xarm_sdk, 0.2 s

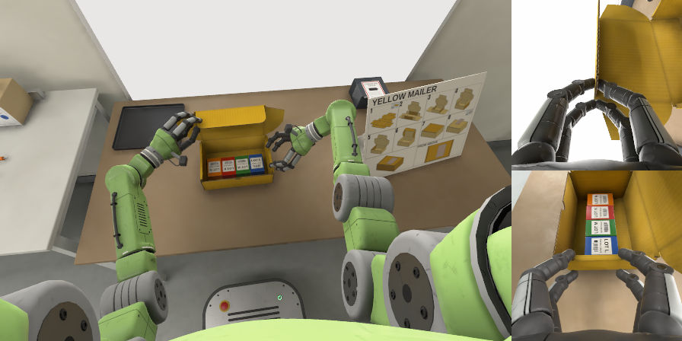R 551 -134 814, 1 72 -70, 100 -1 0, 62, tips 19 -39 147, 18 39 146, -18 38 147, -18 -39 147. L 615 108 960, 71 -70 0, -1 -1 -100, 0, tips 18 5 145, 18 -7 146, -18 -5 145, -18 4 146. Base. Camera 93 -8 1532, 50 -7 -87, -13 -99 0
right.set_servo_cartesian([550.9, -133.7, 814.3, 179.7, -45.8, 89.8])
right.set_gripper_position(418)
right.move_thumb(18.5, -39.0, 146.8)
right.move_index(18.4, 39.0, 146.1)
right.move_middle(-18.4, 38.5, 146.8)
right.move_ring(-18.4, -38.8, 146.7)
left.set_servo_cartesian([615.4, 107.6, 960.3, -90.1, -0.6, -134.5])
left.set_gripper_position(0)
left.move_thumb(18.0, 4.7, 145.4)
left.move_index(18.4, -7.3, 146.5)
left.move_middle(-18.4, -5.2, 145.1)
left.move_ring(-18.4, 3.8, 145.7)
base.move(0.0, 0.0, 0.0)

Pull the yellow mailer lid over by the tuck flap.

right.set_servo_cartesian([547.7, -134.5, 802.8, 180.3, -44.9, 89.8])
right.set_gripper_position(449)
right.move_thumb(16.4, -39.7, 147.4)
right.move_index(18.4, 43.0, 146.9)
right.move_middle(-18.4, 39.4, 146.8)
right.move_ring(-18.4, -38.6, 146.8)
left.set_servo_cartesian([619.7, 108.2, 949.3, -89.2, 0.7, -134.5])
left.move_thumb(18.0, -2.3, 142.4)
left.move_index(18.4, 7.7, 139.5)
left.move_middle(-18.4, 6.8, 139.1)
left.move_ring(-18.4, -9.2, 139.7)
